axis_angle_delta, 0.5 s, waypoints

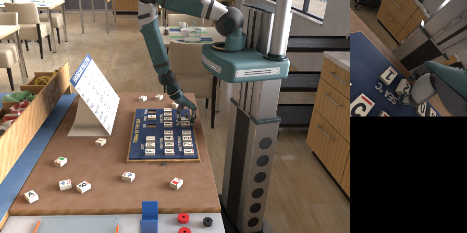R 203 -73 837, 13 8 -99, -96 25 -11, 21, tips 16 22 125, 15 70 125, 6 44 66. Base. Camera 635 1239 1540, -25 -86 -44, -96 27 2

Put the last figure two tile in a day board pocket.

position: 0.4 -0.2 -0.5; rotation: 0.40 0.91 -0.07 6.2; gripper: 0.5; thumb: -0.1 0.6 0.0; index: 0.0 -0.5 0.0; middle: 0.0 -0.1 0.1
base: 0.0 0.0 0.0
